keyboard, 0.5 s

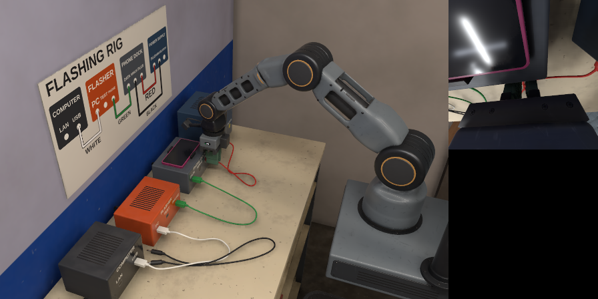R -30 823 1143, 0 100 1, 34 0 94, 10. Base. Camera 871, 0 57 82, 100 0 0

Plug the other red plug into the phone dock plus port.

> r1 z14
